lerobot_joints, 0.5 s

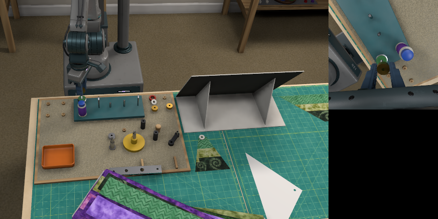R joints 1 -10 -8 133 -1 57 -73, 345 -49 109, 1 0 -100, 91 -42 0, 25. Torso joints 460. Base. Camera 1443 -17 1223, -65 18 -74, 16 98 9
{"j1.pos": 1.0, "j2.pos": -9.6, "j3.pos": -7.8, "j4.pos": 132.5, "j5.pos": -1.5, "j6.pos": 56.7, "j7.pos": -73.3, "grip.pos": 22, "t1.pos": 460.0, "forward.pos": 0.0, "left.pos": 0.0, "turn_left.pos": 0.0}

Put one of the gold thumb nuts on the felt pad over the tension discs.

{"j1.pos": 0.7, "j2.pos": -8.8, "j3.pos": -8.5, "j4.pos": 135.5, "j5.pos": -1.8, "j6.pos": 53.4, "j7.pos": -77.4, "grip.pos": 14, "t1.pos": 460.0, "forward.pos": 0.0, "left.pos": 0.0, "turn_left.pos": 0.0}
